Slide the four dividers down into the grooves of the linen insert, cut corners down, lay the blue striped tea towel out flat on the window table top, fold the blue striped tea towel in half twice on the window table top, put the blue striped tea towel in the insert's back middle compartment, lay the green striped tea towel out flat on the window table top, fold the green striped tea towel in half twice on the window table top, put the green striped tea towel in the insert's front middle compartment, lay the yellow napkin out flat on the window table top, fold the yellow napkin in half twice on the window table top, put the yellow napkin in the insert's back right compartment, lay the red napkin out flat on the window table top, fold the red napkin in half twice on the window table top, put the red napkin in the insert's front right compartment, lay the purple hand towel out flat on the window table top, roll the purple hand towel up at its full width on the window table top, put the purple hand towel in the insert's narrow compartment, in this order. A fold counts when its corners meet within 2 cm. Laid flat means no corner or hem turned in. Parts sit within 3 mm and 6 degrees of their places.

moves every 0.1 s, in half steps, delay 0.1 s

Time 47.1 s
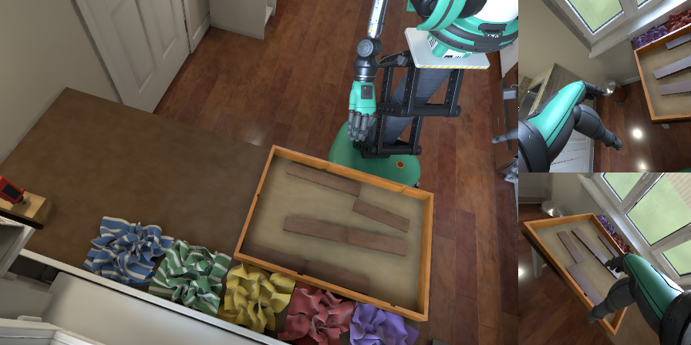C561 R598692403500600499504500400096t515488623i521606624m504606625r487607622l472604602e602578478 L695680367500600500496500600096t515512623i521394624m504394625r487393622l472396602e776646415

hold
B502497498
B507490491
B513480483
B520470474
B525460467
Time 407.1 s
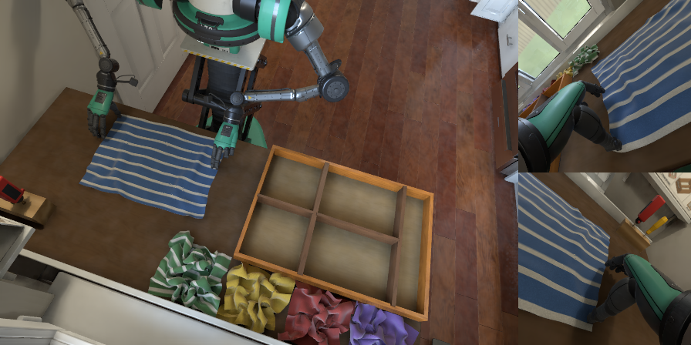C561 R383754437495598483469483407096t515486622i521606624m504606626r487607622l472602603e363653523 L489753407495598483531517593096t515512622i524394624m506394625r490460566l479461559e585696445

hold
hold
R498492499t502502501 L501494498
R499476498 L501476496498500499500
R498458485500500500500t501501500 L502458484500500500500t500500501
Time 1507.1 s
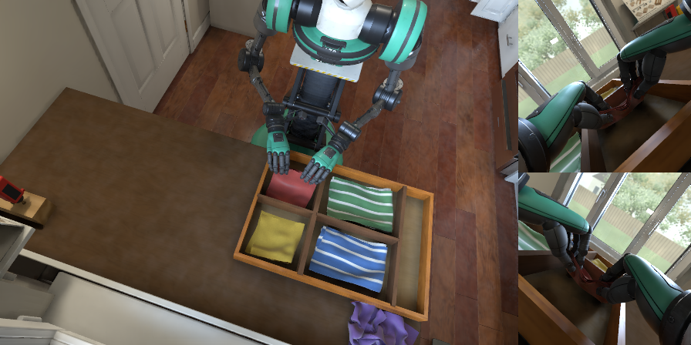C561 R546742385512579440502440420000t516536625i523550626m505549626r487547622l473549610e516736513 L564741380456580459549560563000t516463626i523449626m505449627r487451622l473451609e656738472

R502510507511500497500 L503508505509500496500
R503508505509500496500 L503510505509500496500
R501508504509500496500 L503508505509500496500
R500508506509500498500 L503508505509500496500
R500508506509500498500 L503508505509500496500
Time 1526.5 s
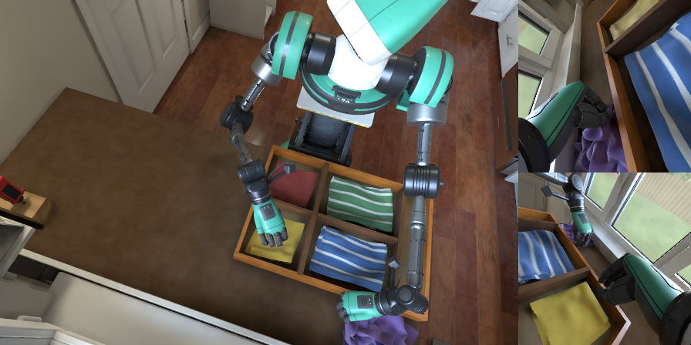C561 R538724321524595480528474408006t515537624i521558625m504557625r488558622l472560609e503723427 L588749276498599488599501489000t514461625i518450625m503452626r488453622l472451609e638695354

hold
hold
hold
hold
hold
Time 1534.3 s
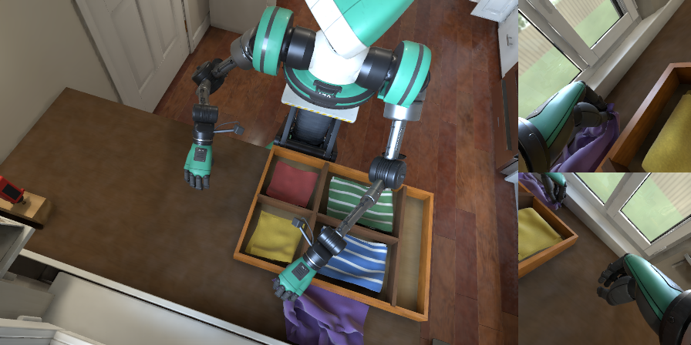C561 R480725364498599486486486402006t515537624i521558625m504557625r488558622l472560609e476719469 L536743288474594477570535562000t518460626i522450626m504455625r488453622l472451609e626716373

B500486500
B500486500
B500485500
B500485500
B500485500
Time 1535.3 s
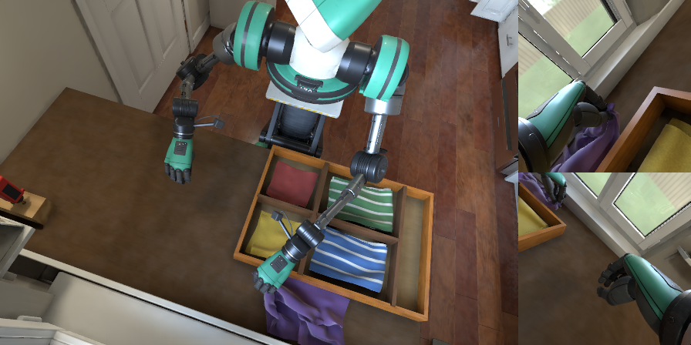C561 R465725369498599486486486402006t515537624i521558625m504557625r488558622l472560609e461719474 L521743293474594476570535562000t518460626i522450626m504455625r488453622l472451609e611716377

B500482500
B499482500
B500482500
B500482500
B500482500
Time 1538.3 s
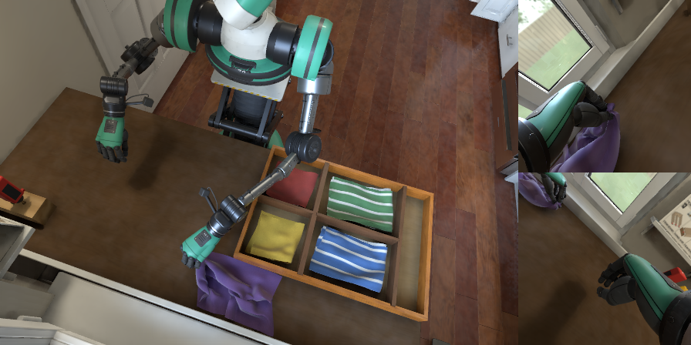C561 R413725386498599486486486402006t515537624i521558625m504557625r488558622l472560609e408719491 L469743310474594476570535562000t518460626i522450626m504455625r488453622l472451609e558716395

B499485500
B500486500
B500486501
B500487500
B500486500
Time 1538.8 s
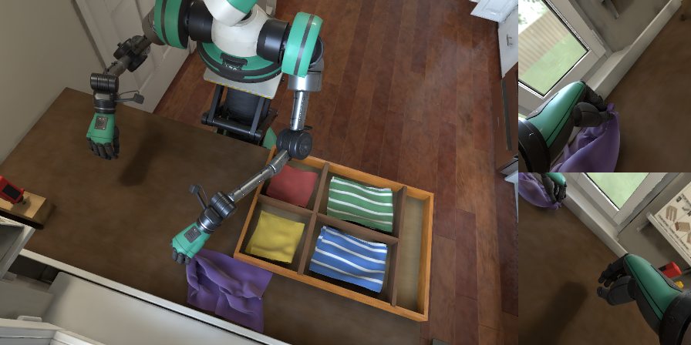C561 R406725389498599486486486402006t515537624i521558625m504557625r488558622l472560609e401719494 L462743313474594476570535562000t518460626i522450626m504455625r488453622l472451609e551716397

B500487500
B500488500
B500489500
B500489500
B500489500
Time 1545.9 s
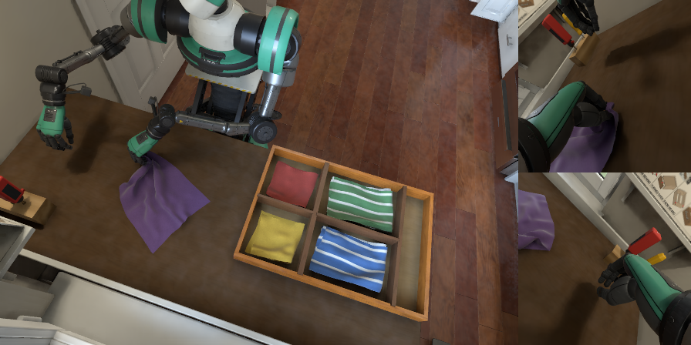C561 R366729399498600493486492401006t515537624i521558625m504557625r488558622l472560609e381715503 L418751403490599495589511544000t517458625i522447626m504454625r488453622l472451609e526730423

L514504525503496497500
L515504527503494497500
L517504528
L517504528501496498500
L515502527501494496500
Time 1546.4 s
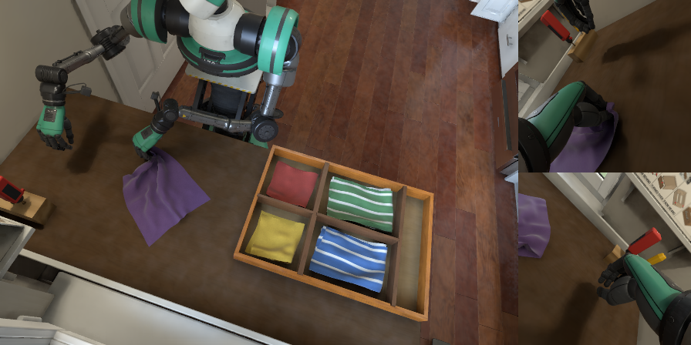C561 R366729399498600493486492401006t515537624i521558625m504557625r488558622l472560609e381715503 L422752409492600496587509548000t517458625i522447626m504454625r488453622l472451609e528732427

L515502527501494496500
L513502527
L510502522501496498500
L508502515
L504500507
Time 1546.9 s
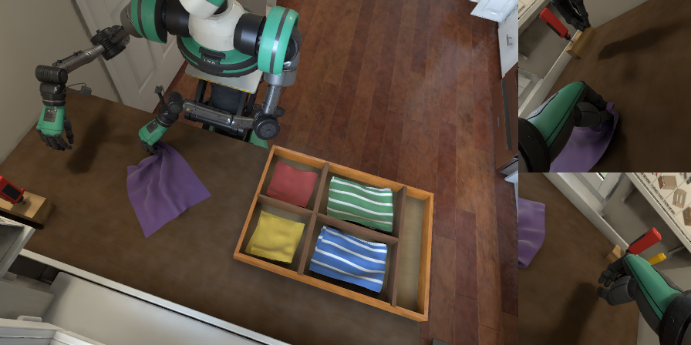C561 R366729399498600493486492401006t515537624i521558625m504557625r488558622l472560609e381715503 L426753416495600496585507552000t517458625i522447626m504454625r488453622l472451609e530734431

hold
hold
Li497519492m501507496l500499500
Lt500480491i498511495m500500498r499495501l499495500
Lt498501497i498495499m500487500r499486501l498487501
Lt497516499i498486499m500481502r500483500l499480500
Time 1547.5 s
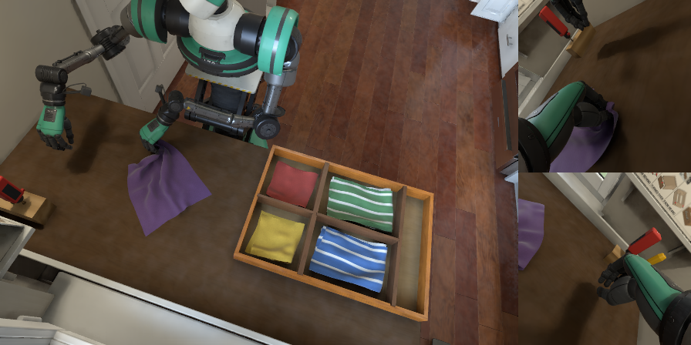C561 R366729399498600493486492401006t515537624i521558625m504557625r488558622l472560609e381715503 L426753417495600496585506552000t517457625i522446627m504452624r487450622l472448609e530734431

Lt498520500i499485500m501485501r501484499l501484500
Li500488500m501488500r500490499
Lt500507500i500496499m500494499r500495500l501496499
Lt500501500
hold
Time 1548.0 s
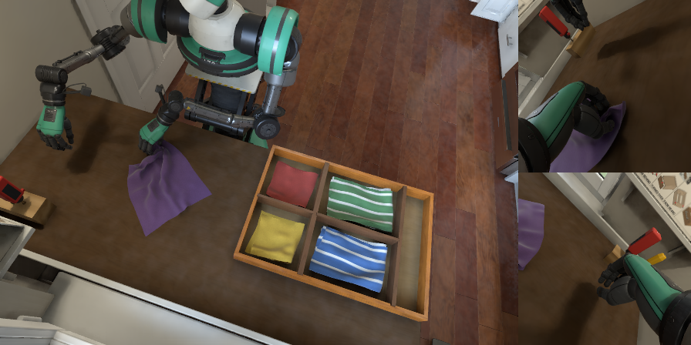C561 R366729399498600493486492401006t515537624i521558625m504557625r488558622l472560609e381715503 L426753417495600496585506552030t515476624i521431625m504431625r487431622l472429609e530734431

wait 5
L502498501
L504492501502500499500
L508484500
L515474500502494499500
L523470498500488500500
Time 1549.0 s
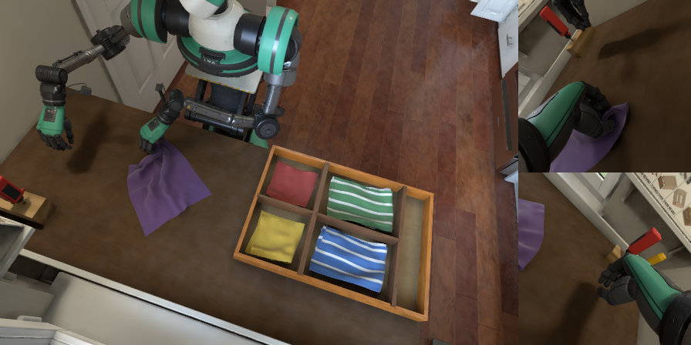C561 R366729399498600493486492401006t515537624i521558625m504557625r488558622l472560609e381715503 L427751417495600497585505552030t515476624i521431625m504430625r487430622l472428609e530734431

L530464496500484500500
L536462491500480500500
L536460489500478500500
L536460491501476498500e499500498
L538464490501478498500
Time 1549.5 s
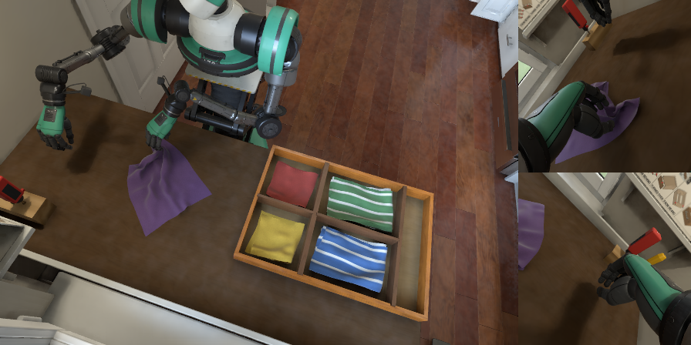C561 R366729399498600493486492401006t515537624i521558625m504557625r488558622l472560609e381715503 L436741415495600497575505566030t515476624i521431625m504430625r487430622l472428609e532735432

L542468485501480498500
L547478482501482498500
L551486481501482498500
L552492479501482498500
L551494481501484498500
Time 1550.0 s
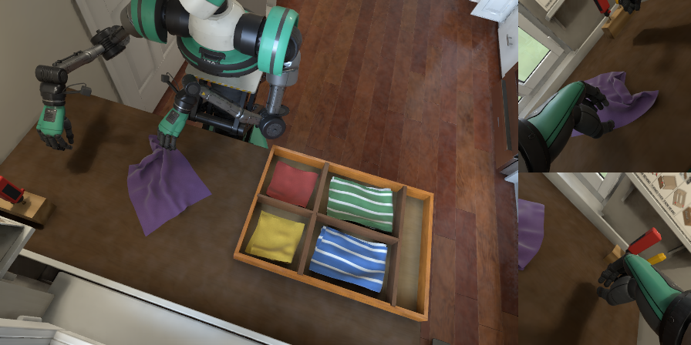C561 R366729399498600493486492401006t515537624i521558625m504557625r488558622l472560609e381715503 L448735411497600497562504578030t515476624i521431625m504430625r487430622l472428609e535735432

L549492481501484498500
L547492482501484498500
L542494485501486498500
L535494487501488498500
L526496489501492498500
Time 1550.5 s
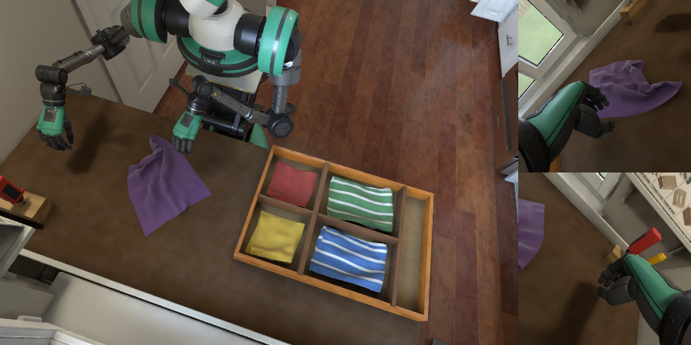C561 R366729399498600493486492401006t515537624i521558625m504557625r488558622l472560609e381715503 L460734406498600497551503586030t515476624i521431625m504430625r487430622l472428609e542736433

L519496493500494500500
hold
hold
hold
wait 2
R511502499498496499500t500494500i500506500m500506500r500506500l500506500
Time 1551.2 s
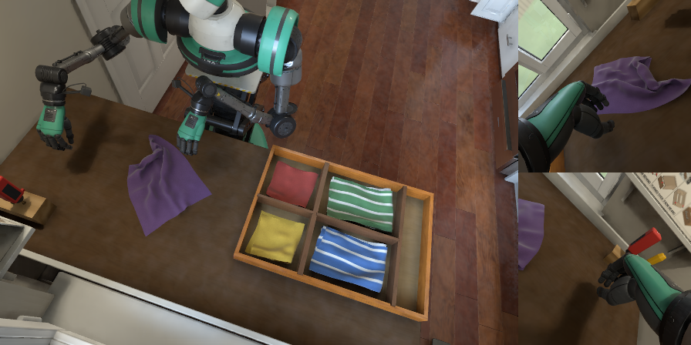C561 R366729399498600493486492401006t515537624i521558625m504557625r488558622l472560609e381715503 L463733405498600497548503588030t515476624i521431625m504430625r487430622l472428609e544736434

R522506496498494499500t500488500i500511500m500512500r500508500l500509500
R537510494496490499500t500484500i500516500m500512499r500513500l499515500
R546512492496488499500t500482500i500517500m500513500r500516500l500515500
R555514491494484498500t500482500i500517500m500515500r500519500l500519500
R559516490494482498500t500482500i500517500m500517501r500514501l501517499
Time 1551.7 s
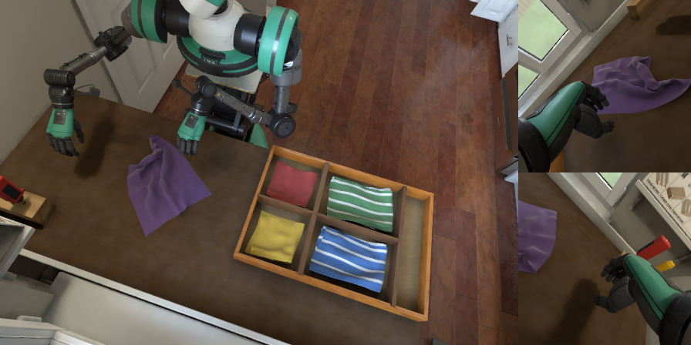C561 R374731397499599490493490401043t515517624i521577626m504574625r488576622l472578609e383716504 L463733405498600497548503588030t515476624i521431625m504430625r487430622l472428609e544736434

R563520489494480498500t500485500i500514500m500518500r500516500l501513497
R563520489492480500500l500507498
R566522488492482500500
R568522488492482498500
R566520488492482498500
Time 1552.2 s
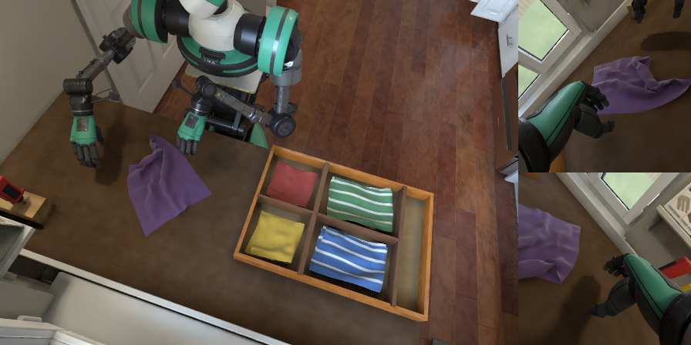C561 R391736394502599484510484402080t515499624i521594626m504594625r487595622l472596607e386720505 L463733405498600497548503588030t515476624i521431625m504430625r487430622l472428609e544736434

R566520488492480498500
R566520488494480498500
R565518489494482498500e519516493
R557514491494484498500
R545510494494486498500
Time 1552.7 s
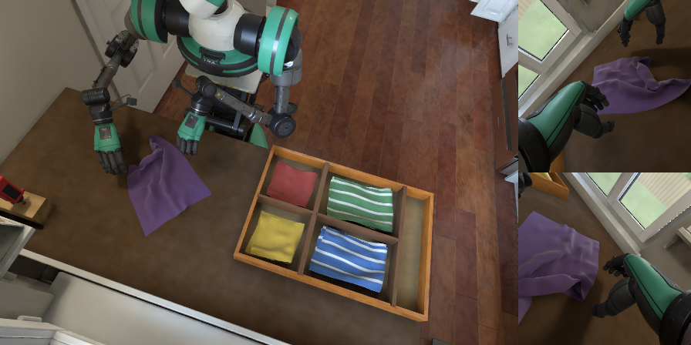C561 R408741391507598479526478406080t515499624i521594626m504594625r487595622l472596607e390723503 L463733405498600497548503588030t515476624i521431625m504430625r487430622l472428609e544736434

R532508497496490499500
R524508496496494499500
R513504498
hold
hold
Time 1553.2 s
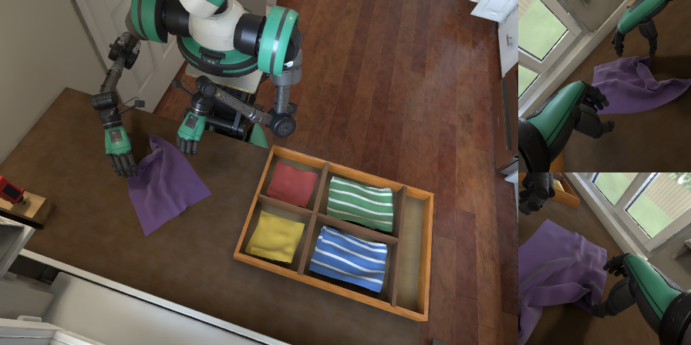C561 R415743390509597477532475409080t515499624i521594626m504594625r487595622l472596607e392725503 L463733405498600497548503588030t515476624i521431625m504430625r487430622l472428609e544736434

hold
R500504500
R501508498
R503514497
R504518495
R504520495
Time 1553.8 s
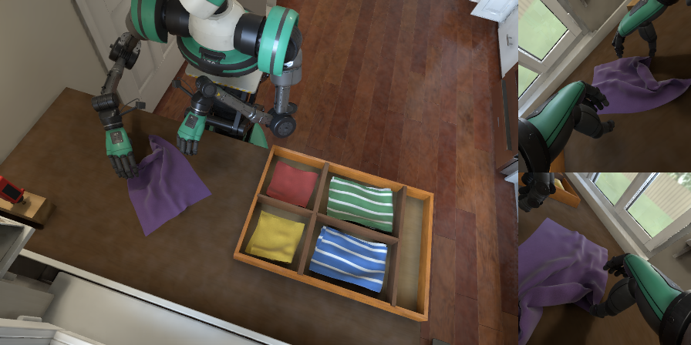C561 R415745389509597477532475409080t515499624i521594626m504594625r487595622l472596607e393725503 L463733405498600497548503588030t515476624i521431625m504430625r487430622l472428609e544736434

R504520495499498502500
R505518495
R504518495
R505516491
R505512489
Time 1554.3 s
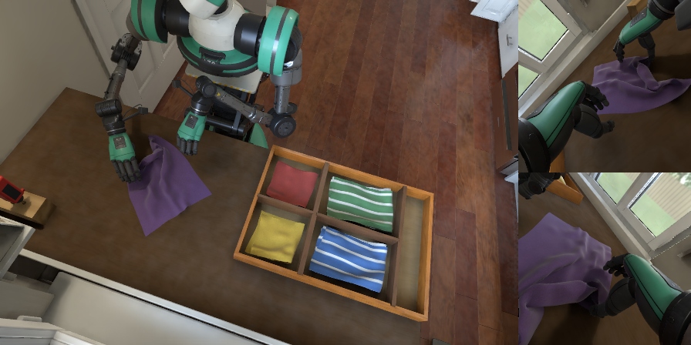C561 R416751388508597477533475409080t515499624i521594626m504594625r487595622l472596607e394726502 L463733405498600497548503588030t515476624i521431625m504430625r487430622l472428609e544736434

R505508489
R504506493
R504502495
hold
hold
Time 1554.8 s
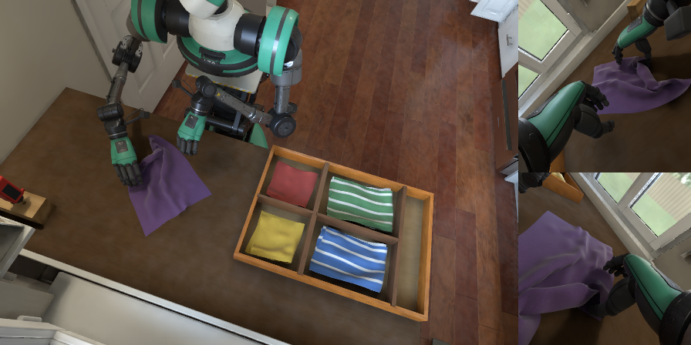C561 R417752386508597476533475409080t515499624i521594626m504594625r487595622l472596607e395727500 L463733405498600497548503588030t515476624i521431625m504430625r487430622l472428609e544736434

hold
R500500500
R500502500
R500504500
R500504500
R500504500
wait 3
R499504502
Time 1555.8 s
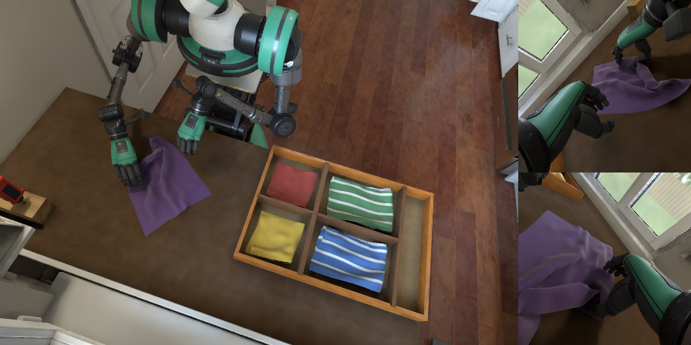C561 R417753386508597477533475409080t515499624i521594626m504594625r487595622l472596607e395727500 L463733405498600497548503588030t515476624i521431625m504430625r487430622l472428609e544735434

R497504503
R492504506
R487504509
R484506514500498500500
R481506515t499499500
R481508517t499498500
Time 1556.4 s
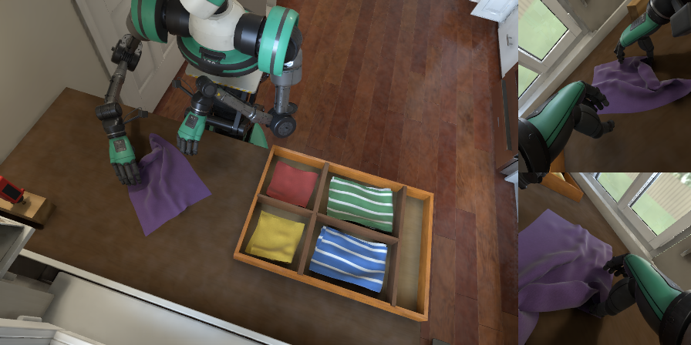C561 R415753387508597477533475409078t516501624i521594626m504594625r487595622l472596607e394726502 L463733405498600497548503588030t515476624i521431625m504430625r487430622l472428609e544736434

R481508515501498498500t498497500
R481508517t498495500
R479508517500498500500
R479510517t498493499
R477510516500498500500t498493499
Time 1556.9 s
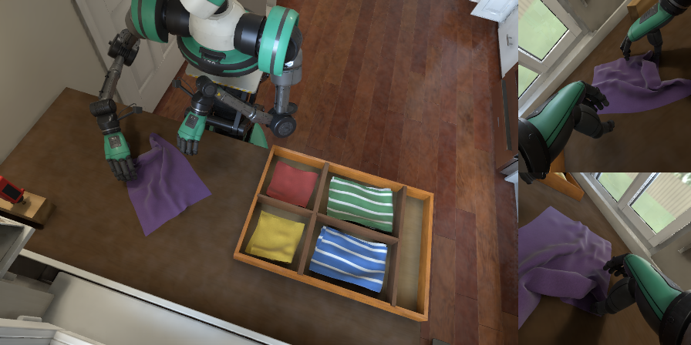C561 R411753391509597477534476409076t516503625i521594626m504594625r487595622l472596607e391723506 L463733405498600497548503588030t515476624i521431625m504430625r487430622l472428609e544735434

R477510514t498493499
R477510514500496500500t498493499
R477510514t498493498
R475510514498496499500
R474510511
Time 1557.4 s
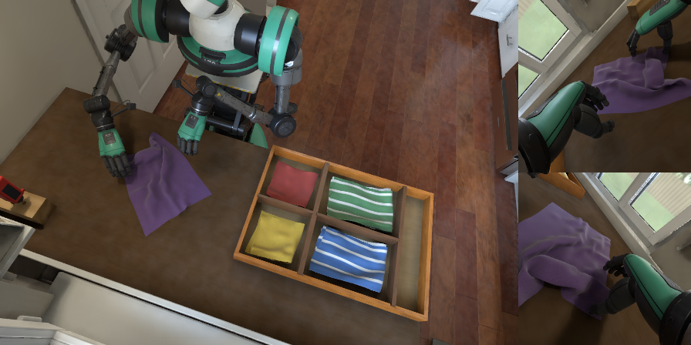C561 R405753395509597478536477410080t515499625i521594626m504594625r487595622l472596607e389720509 L463733405498600497548503588030t515476624i521431625m504430625r487430622l472428609e544736434

R474510509498496499500
R474510509
R473508509501496498500
R473510509500496500500t498497500
R473508507498496499500
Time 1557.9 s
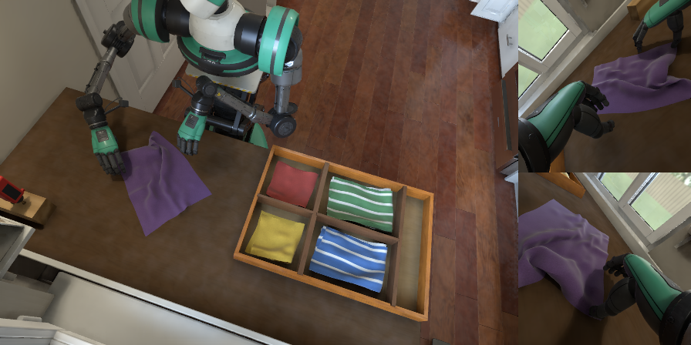C561 R399753397509597479538477411082t515497624i521594626m504594625r487595622l472596607e386717511 L463733405498600497548503588030t515476624i521431625m504430625r487430622l472428609e544736434

R475508507498496499500t497499500
R474510509498496499500
R474510509498496499500
R474510509498496499500t497499499
R475510507498496499500
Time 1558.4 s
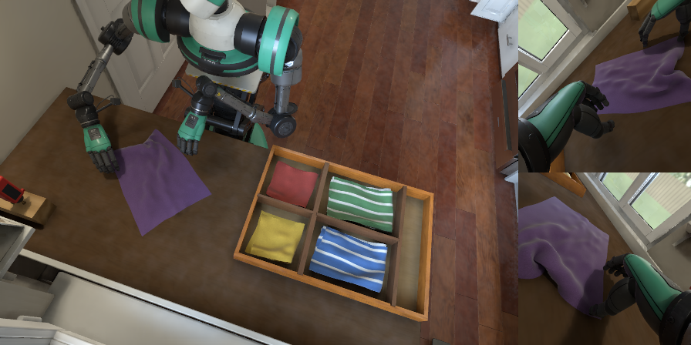C561 R393753399510597478541476412080t515499624i521594626m504594625r487595622l472596607e384715512 L463733405498600497548503588030t515476624i521431625m504430625r487430622l472428609e544736434

R477508506
R482508505
R487508502499498498500
R493508502
R496508501500498500500
